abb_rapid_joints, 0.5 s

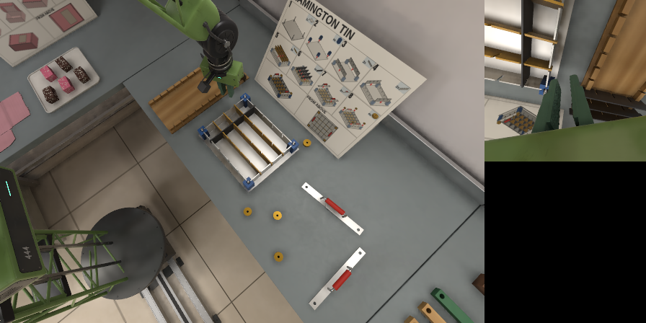R joints -4 48 102 0 30 -31, 875 55 940, 0 0 -100, -57 82 0, 17. Torso joints 755. Base. Camera 707 -361 1556, 12 30 -95, 83 -56 -7
MoveAbsJ [-3.9,48.5,101.8,-0.3,29.6,-30.6], vmax, fine, tool0;
g_MoveTo 17.0;
Set_torso [755.0];
Set_base [0.0,0.0,0.0];

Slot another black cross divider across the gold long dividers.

MoveAbsJ [-7.4,49.1,99.5,-0.3,31.1,-46.3], vmax, fine, tool0;
Set_base [0.0,-0.1,0.0];
